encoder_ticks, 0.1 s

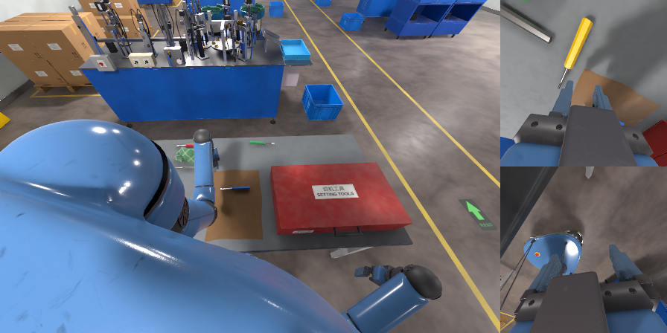R joints 28 -9 117 0 -109 -28, 342 -353 838, 0 0 -100, 0 -100 0, 94. L joints 38 14 97 0 -111 12, 417 482 870, 0 -1 -100, 77 -64 0, 40. Torso joints 695. Base. Head 32 55. Camera 91 38 1610, 49 30 -82, 53 -85 0
2363,1951,3380,2048,813,1733,94,2486,2203,3154,2051,783,2186,40,695,0,0,2048,2413,2674

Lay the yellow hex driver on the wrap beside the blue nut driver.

2363,1951,3380,2048,813,1733,94,2512,2233,3105,2050,802,2074,40,695,0,0,2048,2413,2674
